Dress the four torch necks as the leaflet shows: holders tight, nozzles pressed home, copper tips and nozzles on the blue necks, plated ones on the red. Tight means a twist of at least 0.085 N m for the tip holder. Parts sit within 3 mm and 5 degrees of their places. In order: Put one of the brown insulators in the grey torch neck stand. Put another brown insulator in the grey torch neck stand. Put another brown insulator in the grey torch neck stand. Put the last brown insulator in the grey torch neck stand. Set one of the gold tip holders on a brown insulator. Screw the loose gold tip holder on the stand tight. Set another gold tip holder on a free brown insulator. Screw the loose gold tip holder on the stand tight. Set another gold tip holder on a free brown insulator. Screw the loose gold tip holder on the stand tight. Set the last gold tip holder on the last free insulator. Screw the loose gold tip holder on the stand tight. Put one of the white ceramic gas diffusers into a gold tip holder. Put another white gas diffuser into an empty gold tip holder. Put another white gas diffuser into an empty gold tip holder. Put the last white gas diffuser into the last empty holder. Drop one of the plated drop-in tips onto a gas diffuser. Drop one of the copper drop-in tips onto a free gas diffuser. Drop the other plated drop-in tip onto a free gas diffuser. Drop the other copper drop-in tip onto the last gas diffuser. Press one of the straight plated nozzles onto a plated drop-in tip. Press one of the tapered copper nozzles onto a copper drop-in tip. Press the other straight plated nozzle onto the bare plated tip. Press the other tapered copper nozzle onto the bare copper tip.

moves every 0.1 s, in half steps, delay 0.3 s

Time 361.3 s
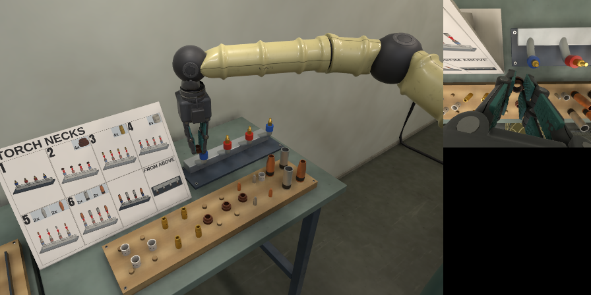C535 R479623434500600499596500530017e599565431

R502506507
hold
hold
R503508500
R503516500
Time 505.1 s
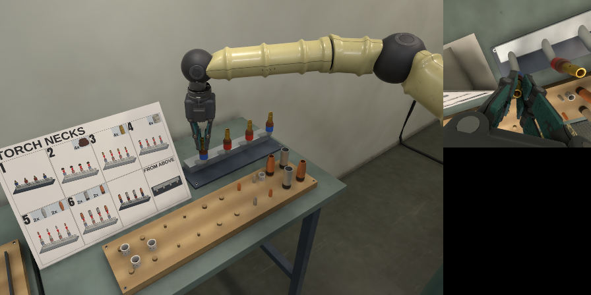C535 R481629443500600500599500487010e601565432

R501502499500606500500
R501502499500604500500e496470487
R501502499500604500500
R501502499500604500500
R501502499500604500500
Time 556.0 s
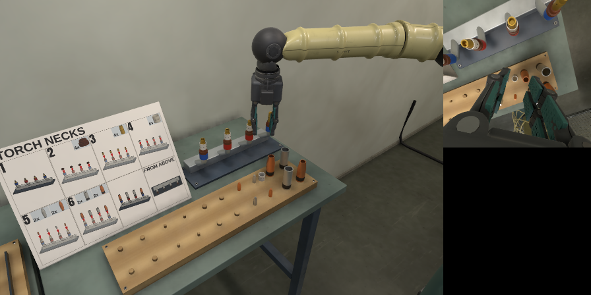C535 R527618442500600501599500485036e646563448

R491590495497558500500e486534509
R491574505500544500500
R492554506500530500500
R495534507500518500500
R497518505
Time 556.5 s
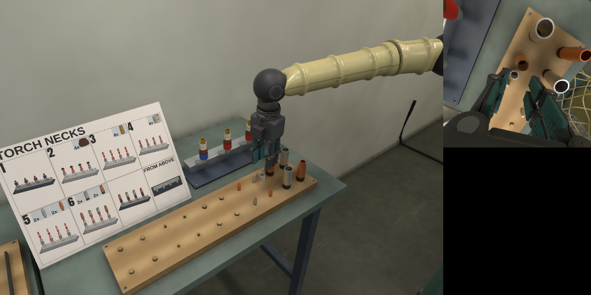C535 R527641433500600500570500429036e645569449

R498506501500502500500
hold
hold
R500500500
hold
hold
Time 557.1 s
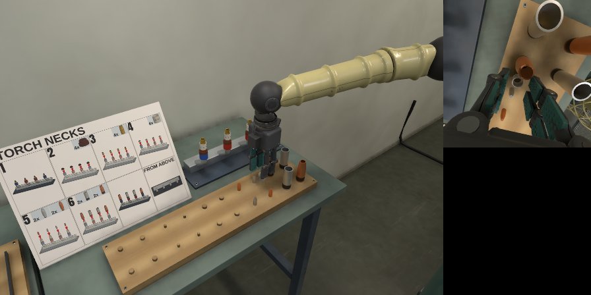C535 R526648434501600500561500421036e643572450

R500500500
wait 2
R500508500
R502518499
R500524497
R499522498
R500514500
R500506500501500502474
hold
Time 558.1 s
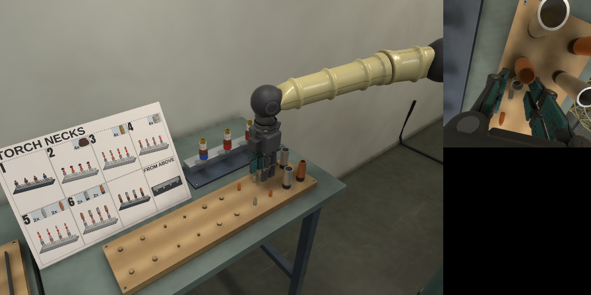C535 R526651434501600500561499421036e643573450

hold
hold
R500498500
R500488500
R500474500
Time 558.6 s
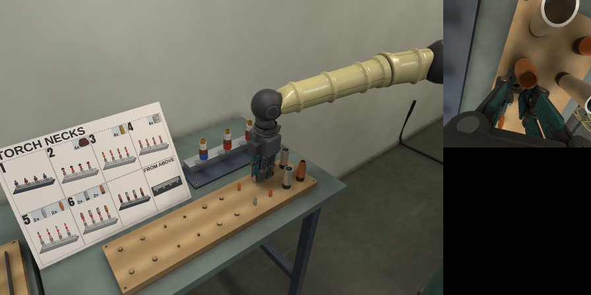C535 R526653434500600500561500421017e643574450

R499450498
R499430498
R500426500e508472494
R501432502
R503446510499494498500
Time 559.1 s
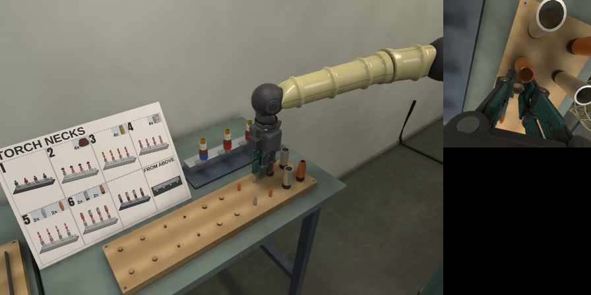C535 R526648435500600500561500421017e644571450

R503452523499484498500
R509454546500466500500
R517454569500452500500
R520456582500440500500
R521458589502432499500
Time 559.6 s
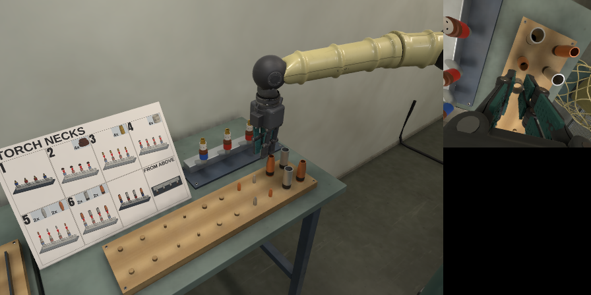C535 R526630437500600500566500425017e646564448

R519462590502430499500
R520466592503428500500e511514504
R520476592501432502500
R521486589502440499500
R516498574502452499500
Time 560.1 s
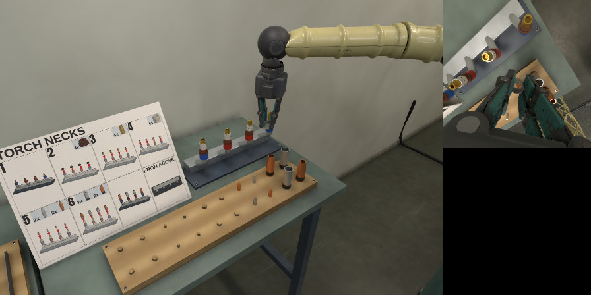C535 R532619459500600499596500471017e651565448

R513510554503466500500
R507518531503480500500
R503518513503490500500
R500510503
R499502498500498500500
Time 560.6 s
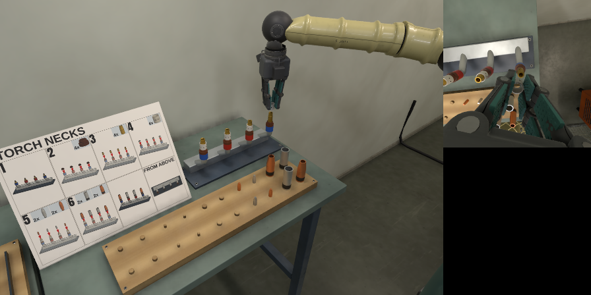C535 R537616480500600499598500521017e652569449

hold
hold
R499504498
R500510497
R500512497
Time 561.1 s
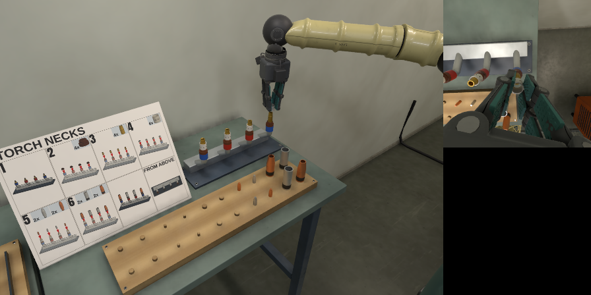C535 R537619482500600500597500526017e653570450

R499514498
R499516498
R499520498
R500522500
R500524500
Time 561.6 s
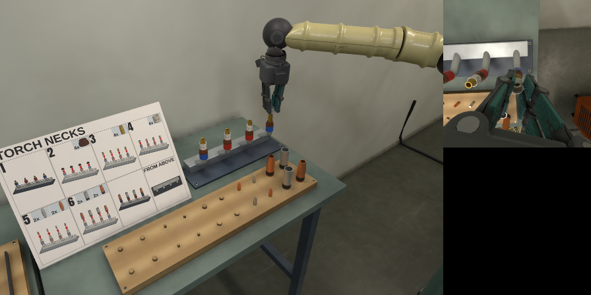C535 R537621482500600500597500526017e653571450

R500524500
R500520500
R499512498
R499506498
hold
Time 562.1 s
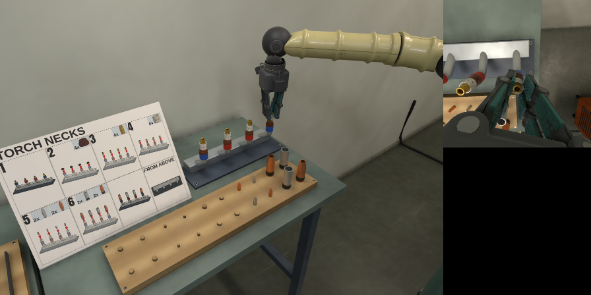C535 R537627482500600500597500526017e653574450

hold
hold
R500500500500500500519
hold
hold
R499500498
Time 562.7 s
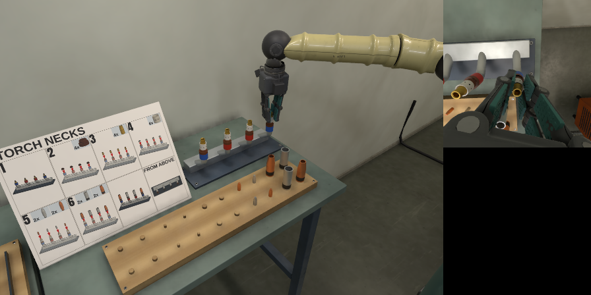C535 R537629482500600500597500526017e653575451

R499492498
R499480498
R499466498
R498458494
R491460476500498500500e493488498
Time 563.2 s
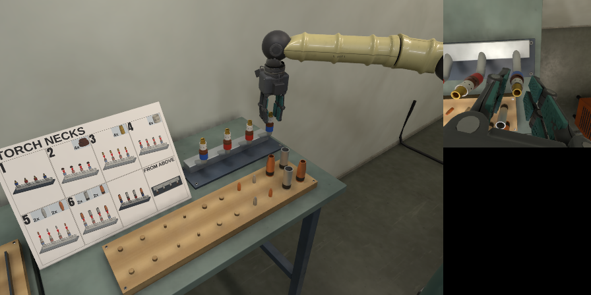C535 R537629482500600500597500526036e653574451

R480470450500496500500
R468484426500494500500
R461494408500492500500
R461506401499490498500
R459518402499490498500
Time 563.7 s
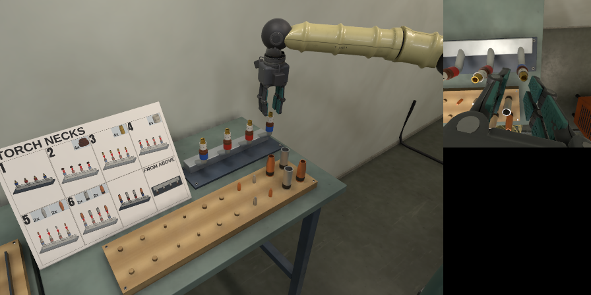C535 R535620476500600500596500527036e652571450

R460532406500490500492
R464546411500488500500e467520504
R469560420498488501500
R473576435497490500500
R481580454497492500500
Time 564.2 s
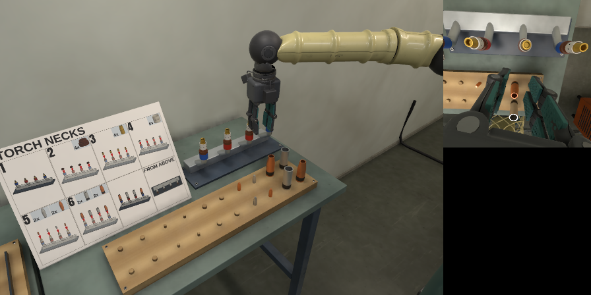C535 R524623451500600501593500536035e644569449

R489572473498494501500
R496556485
R499538493500498500500
R499520498
hold
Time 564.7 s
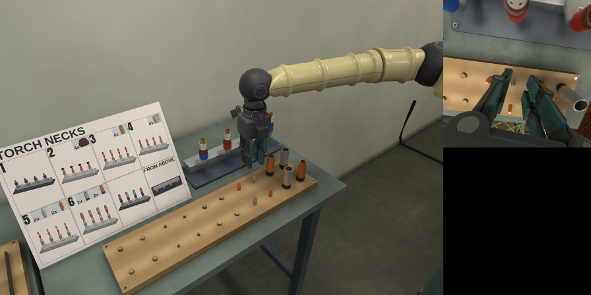C535 R518642436500600500590500544028e637577451

R500500500
hold
hold
R500510500
R500520500
R500528500
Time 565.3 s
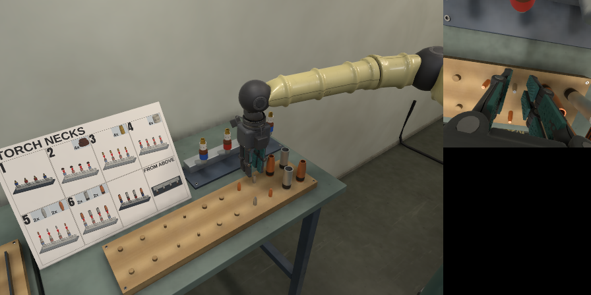C535 R518647435500600500590500544028e636579451

R500530500
R502528499e503520503
R502520499
R500510500
hold
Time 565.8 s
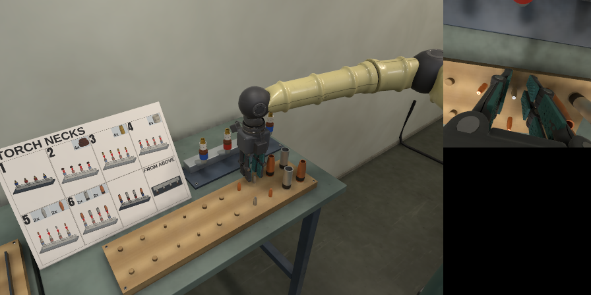C535 R518653435500600500590500544028e636582451

hold
R500500500500500500472
hold
hold
hold
hold
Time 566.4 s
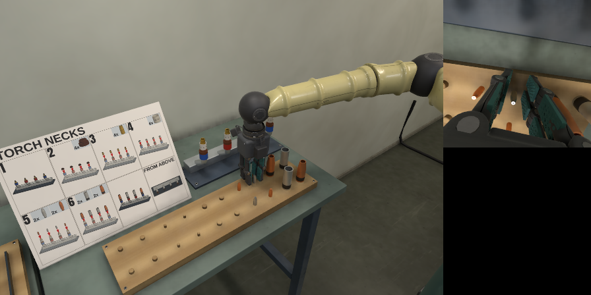C535 R518656435500600500590500544028e636584452

hold
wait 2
R499492498
R499480498
R498456501
R498428504
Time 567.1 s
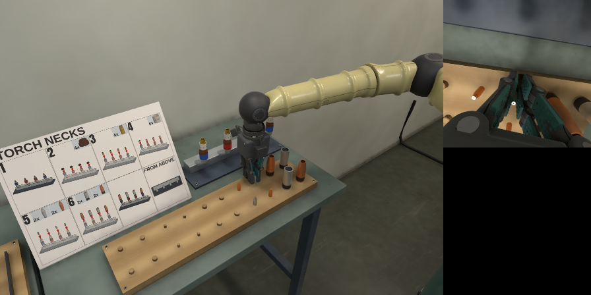C535 R518656435500600500590500544010e636584452

R490408510
R482400519e488460492
R472404533
R462412546
R454424558
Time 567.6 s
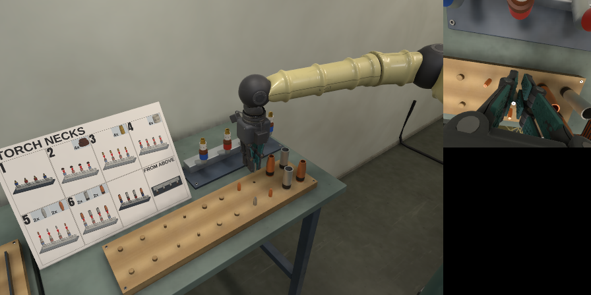C535 R517641436500600500590500544010e636576450

R445438565
R446458567
R451480560
R464500545
R479512525
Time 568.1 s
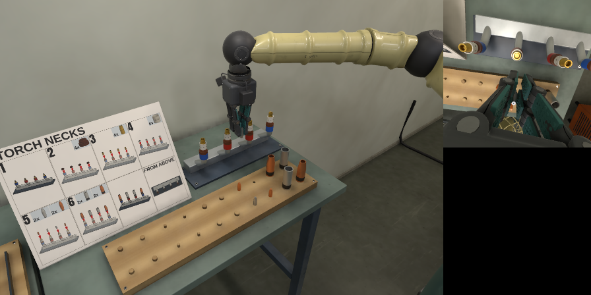C535 R507619449500600499590500544010e626568447

R492514512
hold
hold
hold
hold
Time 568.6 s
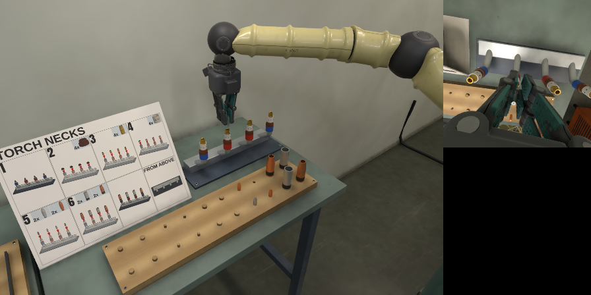C535 R498618460500600500590500544010e617568445

R498504501
R497510503
R496512501
R497510500
R500510500
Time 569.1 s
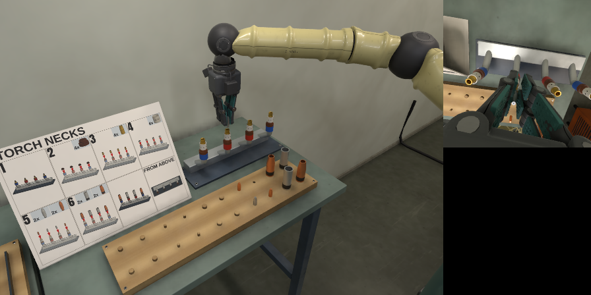C535 R498619460500600500590500544010e617568445

R502510499
R502508499
R500508500
hold
R500502500
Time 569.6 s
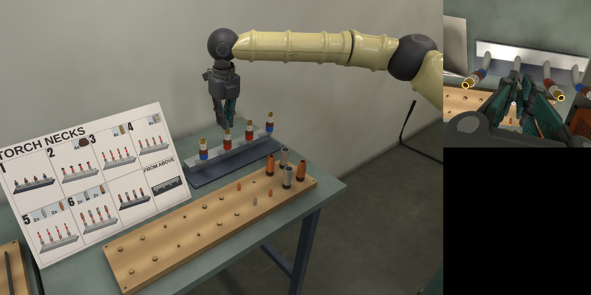C535 R498622460500600500590500544010e617570446

hold
hold
R499500498500500500518
hold
hold
hold
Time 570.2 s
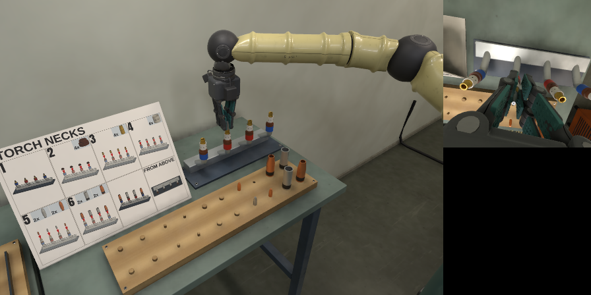C535 R498623460500600500590500544010e617570446

R502494499
R503482497
R509464485
R516444469
R522446454e524476498
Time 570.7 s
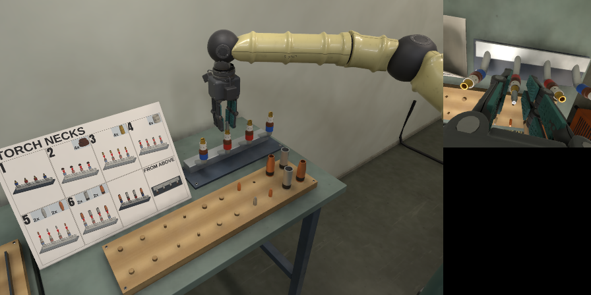C535 R498622460500600500590500544028e617570446

R525464439e527484501
R523502433500500500500
R518540426
R513570430
R508586440
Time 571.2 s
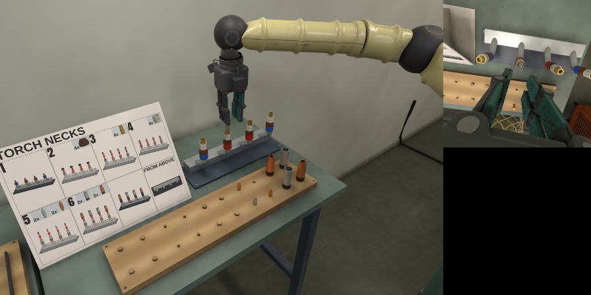C535 R503611448500600500590500544028e622564445

R507592448
R505592455
R501582463e493544508
R499570473
R501554482
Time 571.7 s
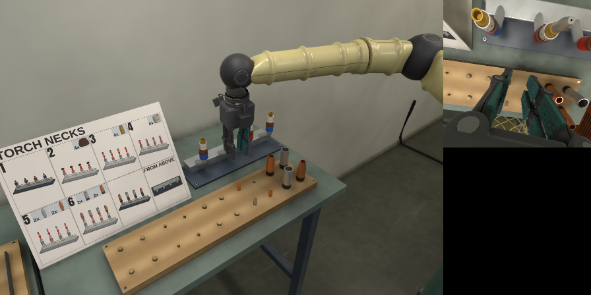C535 R506632432500600501590500544028e625570448

R501534492
R501518494
hold
R500500500
R500500500
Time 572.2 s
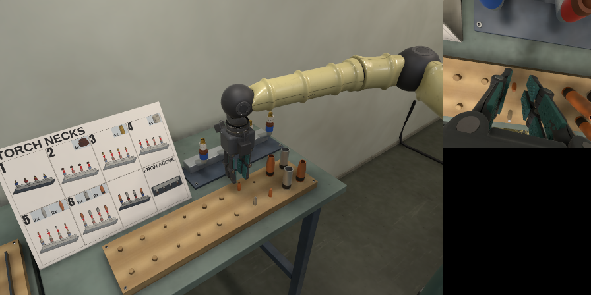C535 R506647427500600500590500544028e624579449

hold
R500506500
R500514500
R500524500
R497530500
R497530500
R500524500
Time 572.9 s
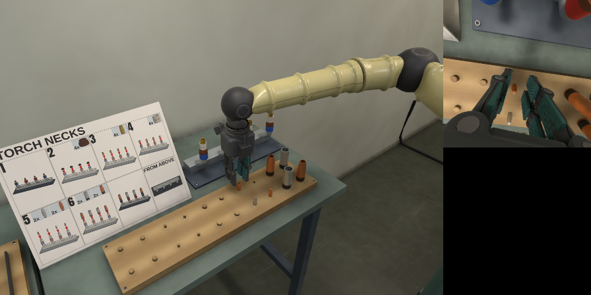C535 R506649427500600500590500544028e624580449

R502514499
hold
hold
R500500500500500500472
hold
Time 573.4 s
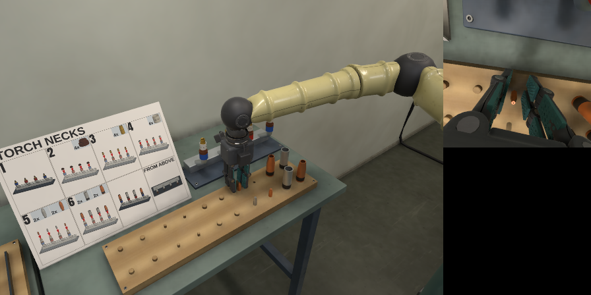C535 R506655427500600500590500544028e623583449

hold
hold
R500496500
R500486500
R500468500
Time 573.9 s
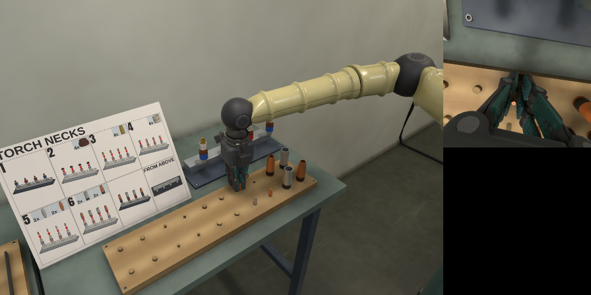C535 R506656427500600500590500544010e623583449

R497440503
R491416505e498466494
R480402514
R469402522
R455406534
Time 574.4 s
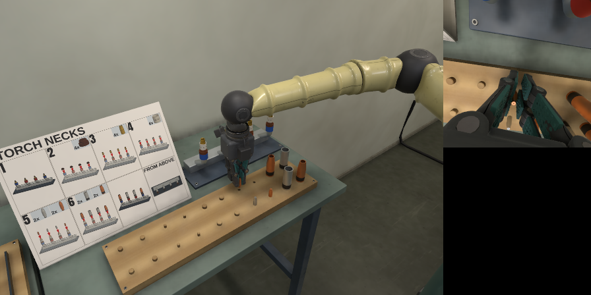C535 R506649427500600500590500544010e624579449

R443416541
R432432550
R428450554
R432472553
R443492544
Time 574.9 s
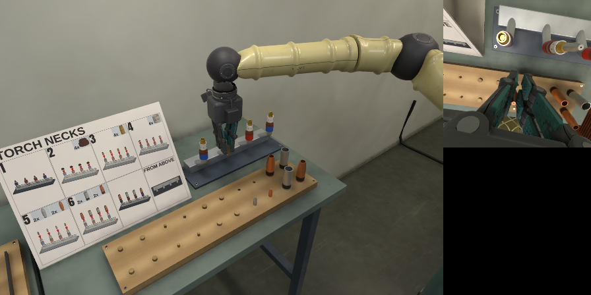C535 R496623434500600499590500544010e616568445

R463508527
R481514515
R495510507
hold
R500502500
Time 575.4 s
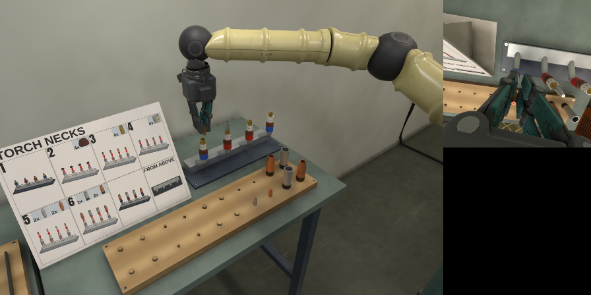C535 R480616446500600499590500544010e600567439

hold
hold
hold
R499504498
R499510498
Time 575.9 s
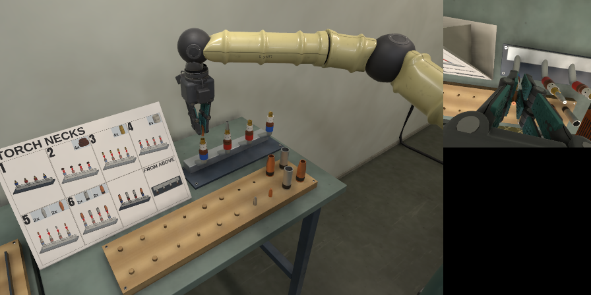C535 R480618447500600500590500544010e600568439

R499514498
R500512500
R500508500
R500508500
R500508500
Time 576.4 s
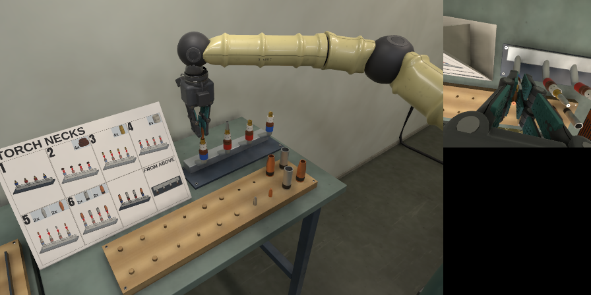C535 R479620447500600500590500544010e599568439

R500508500
hold
R502502499
hold
R500500500
